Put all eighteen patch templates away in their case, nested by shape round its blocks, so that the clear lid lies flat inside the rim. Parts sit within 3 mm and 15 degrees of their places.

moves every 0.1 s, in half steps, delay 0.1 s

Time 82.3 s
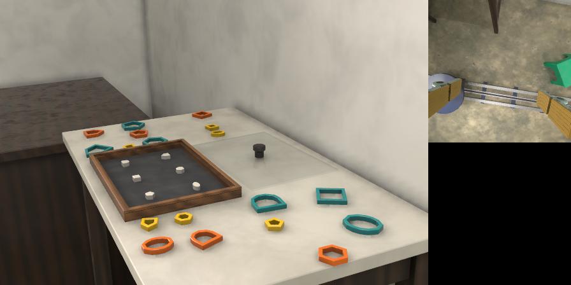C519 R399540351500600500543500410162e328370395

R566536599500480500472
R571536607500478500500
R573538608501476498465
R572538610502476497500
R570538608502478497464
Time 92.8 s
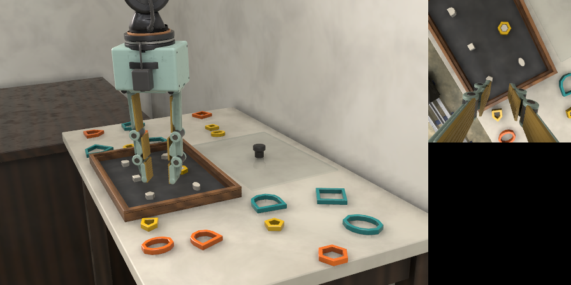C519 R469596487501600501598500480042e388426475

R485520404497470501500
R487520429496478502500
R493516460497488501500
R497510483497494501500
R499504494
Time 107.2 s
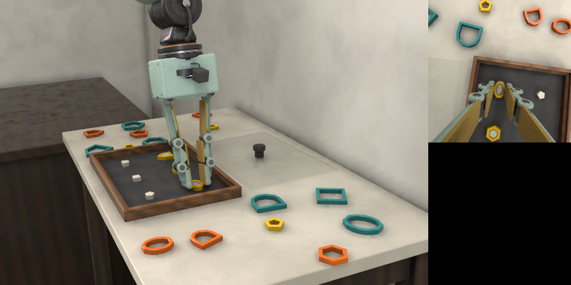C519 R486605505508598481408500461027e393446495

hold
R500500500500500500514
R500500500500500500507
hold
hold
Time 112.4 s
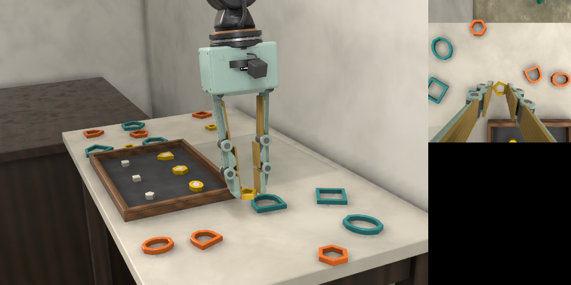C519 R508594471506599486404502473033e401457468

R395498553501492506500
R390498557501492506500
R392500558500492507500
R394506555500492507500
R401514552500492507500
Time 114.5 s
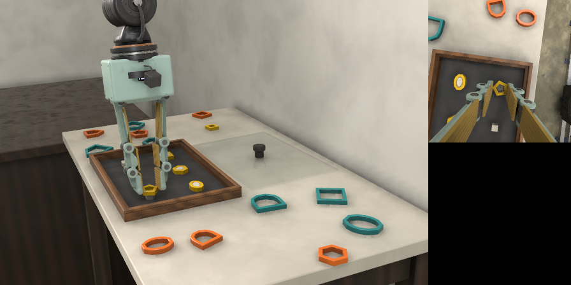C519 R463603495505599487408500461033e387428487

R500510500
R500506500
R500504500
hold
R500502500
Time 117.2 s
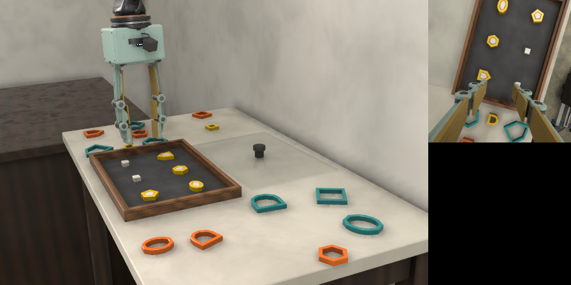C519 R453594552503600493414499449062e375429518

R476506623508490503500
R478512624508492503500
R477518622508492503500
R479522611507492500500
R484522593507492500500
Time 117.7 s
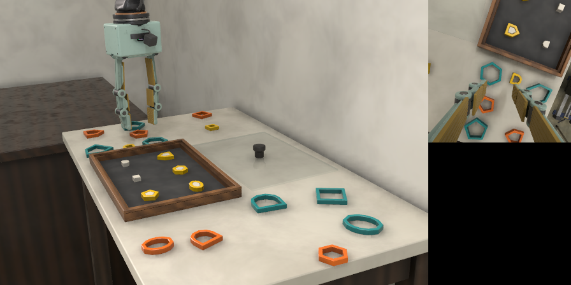C519 R447596586500600496419498442062e370440535

R491518561
R497516529
R498508511506498499500
hold
hold
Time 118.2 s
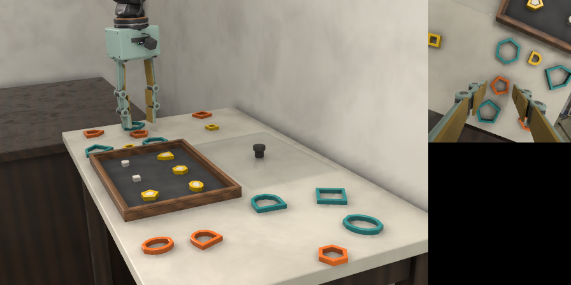C519 R444601600500600499421499438062e368448543

hold
R503508499
R500516500
R500524500
R500524500
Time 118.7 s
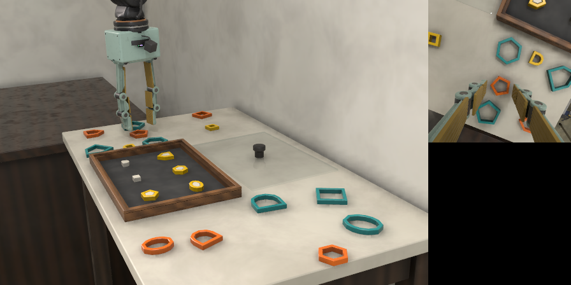C519 R445602600500600500421500438062e368448543

R500522500
R500516500
R500508500
R500504500
R500502500
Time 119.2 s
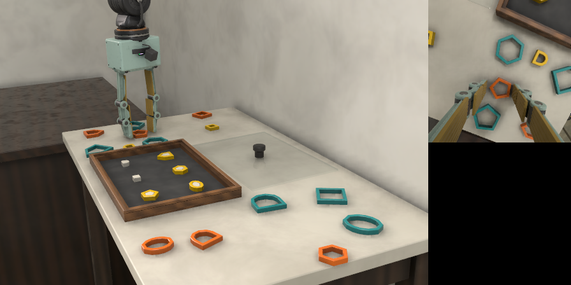C519 R444607600500600500421500438062e369452543

R500502500500500500476
hold
hold
hold
hold
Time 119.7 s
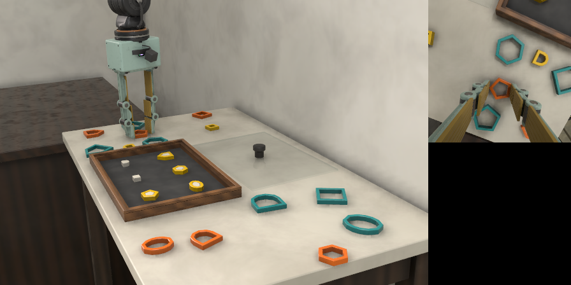C519 R444608600500600500421500438049e369452543

hold
R500484500
R500468500
R502450494500502500500
R505446482
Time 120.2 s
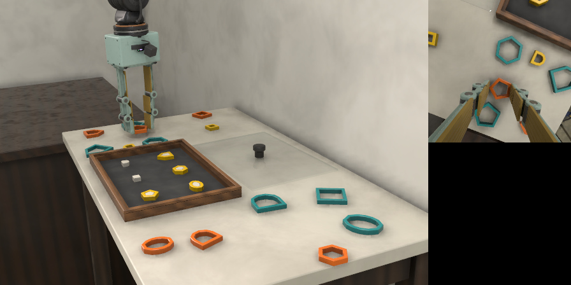C519 R444603600501600500421501438048e369449543

R509456451499504502500
R516470422499506502500
R521488396501508503500
R522496383499508504500
R523500378498508503500
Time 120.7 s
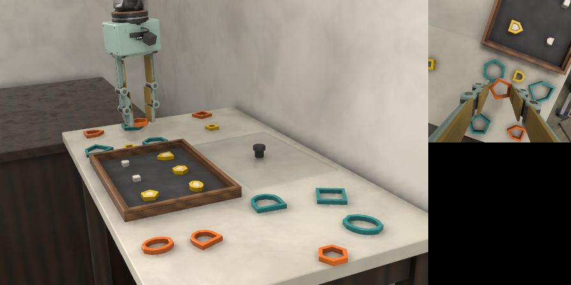C519 R447595584501600501419501442048e370436533

R524498380497508501500
R523500378497508501500
R523500378497508501500
R523500378496508502500
R523500378496510502500
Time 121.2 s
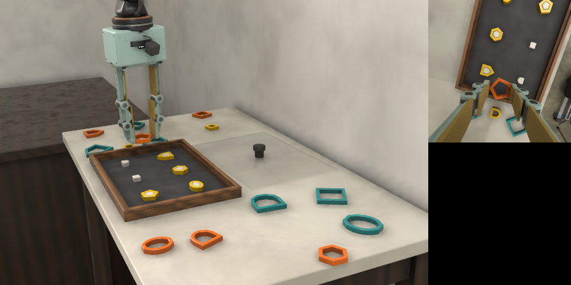C519 R454595548500600501414501449048e377428513

R524500380497510501500
R524500380497508501500
R524500380497508501500
R522504380497508501500
R520510386496508499500
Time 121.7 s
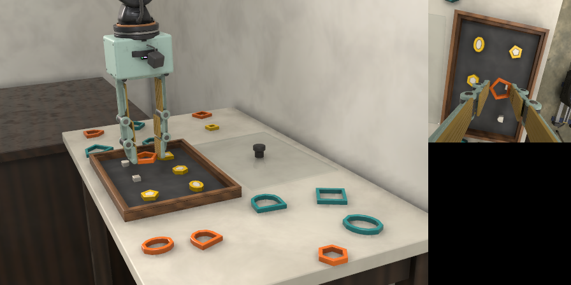C519 R460595515500600501410500456048e383424493

R520518398496508499500
R515524426
R509524458498504499500
R504520483
R501514496
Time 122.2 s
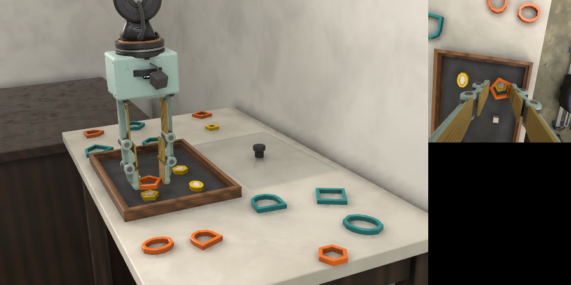C519 R463600495499600501408500461048e388426478

R500508500
hold
hold
hold
R499502502
R499504502
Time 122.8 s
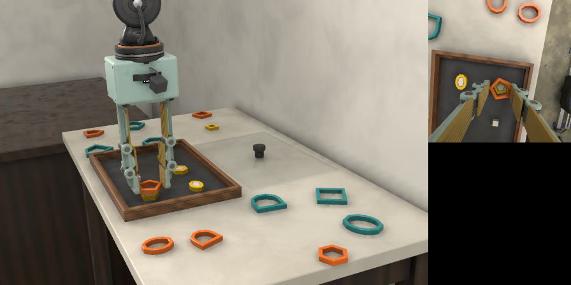C519 R464602494500600500408500461048e388427479

R499508502
R500512500
R500514500
R500512500
R500510500
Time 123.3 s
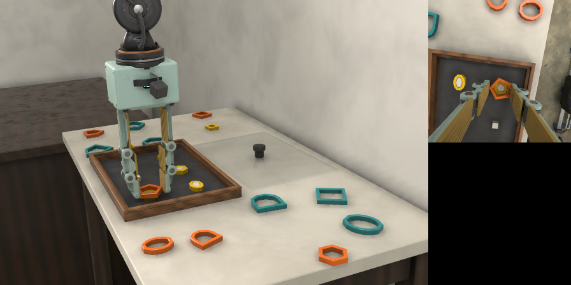C519 R463604495500600500408500461048e389429479

R500510500
R500508500
R500504500
hold
hold
R500500500500500500514
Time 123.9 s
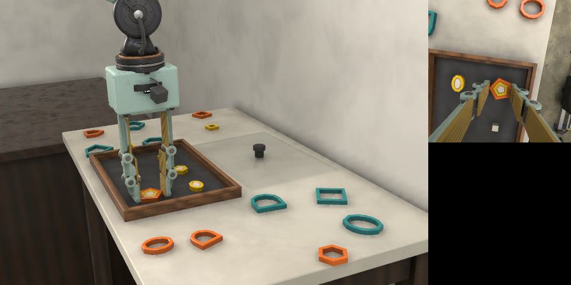C519 R463606495500600500408500461048e390431479

R500500500500500500507
hold
hold
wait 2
R500494500
R500480500
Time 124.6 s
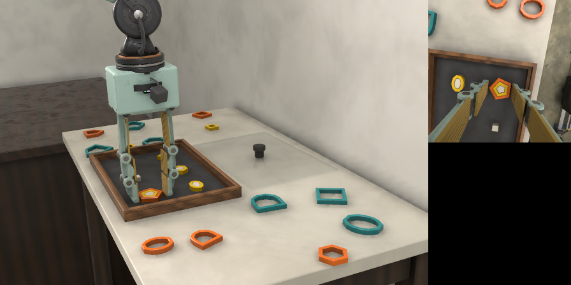C519 R463606495500600500408500461056e390430479

R498464503500500500504
R495452511
R486456532500500500505
R472466561499498502500
R457484587499498502503
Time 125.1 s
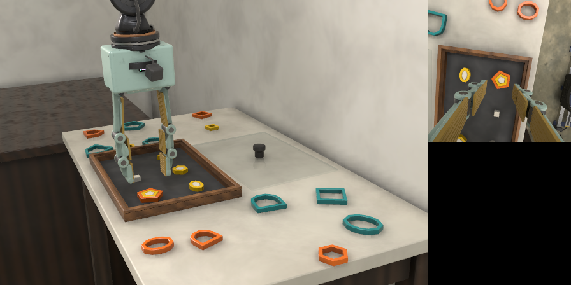C519 R461596499501600501408501461063e386423480

R451494604
R446498611
R444500614499498502500
R444500614
R446500615502498501500
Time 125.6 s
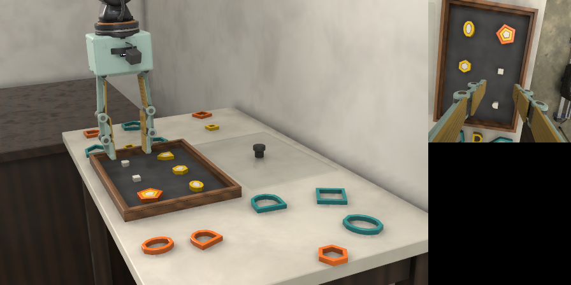C519 R447594528501600499408500460066e378419499

R446502615
R444500614503498502500
R444500614
R446500615502498501500
R446502615502498501500
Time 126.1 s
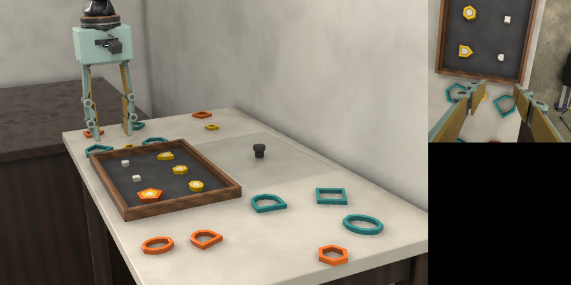C519 R433595560501600499409500459066e368419520

R444502614
R444506614503498502500
R446512615
R450520608
R454522595503498499500
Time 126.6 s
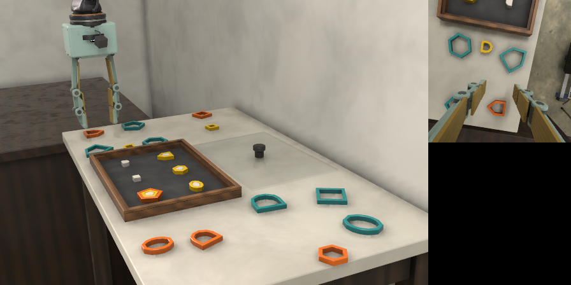C519 R418596591500600499409499458066e358424540

R465520571
R481516540
R493510517
hold
R500500500
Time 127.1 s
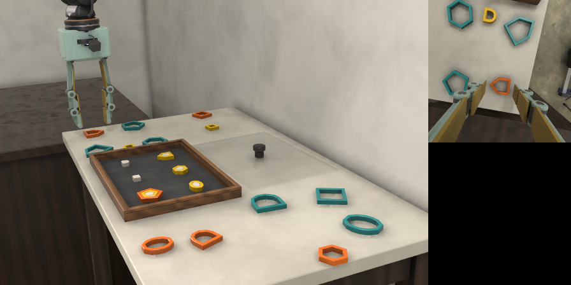C519 R412601605500600499410500457066e353430550

hold
hold
R501508498
R500516500
R500524500
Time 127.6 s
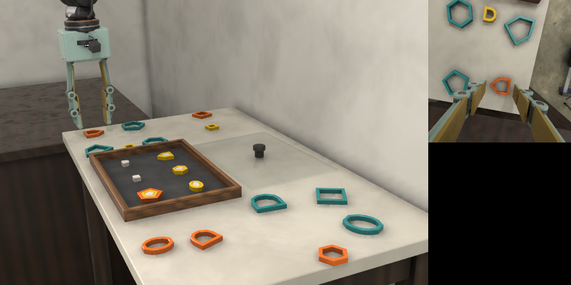C519 R412601605500600500410500457066e353430550

R500524500
R500522500
R500518500
R500510500
R500504500
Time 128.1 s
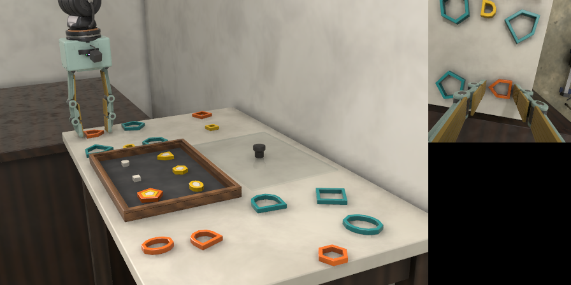C519 R412607605500600500410500457066e354435551

hold
R500500500500500500476
hold
hold
hold
hold
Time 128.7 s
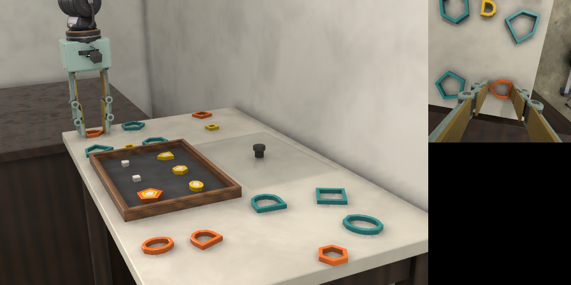C519 R412608605500600500410500457053e355435551

hold
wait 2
R500484500
R500468500
R502450497500496500500
R507448493499488502500
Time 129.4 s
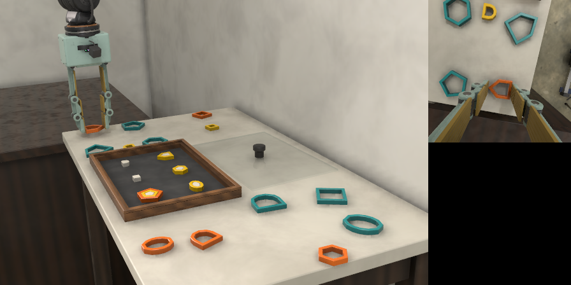C519 R412603605501600500410501456053e354432550

R518454481499470502500
R529472471499452502500
R539488463499440502500
R545496458499432502500
R545500453500428500500
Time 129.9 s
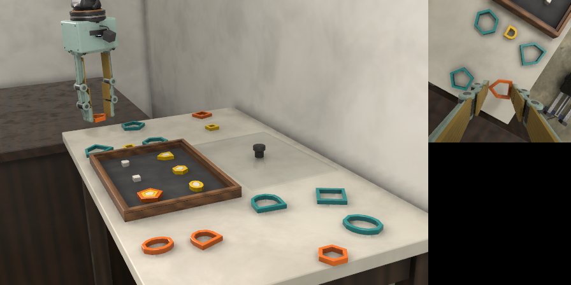C519 R419594598500600500434500424053e355426544

R545502453500426500500
R544500455501426498500
R546500456499428497500
R544500455499428497500
R544500455498426499500
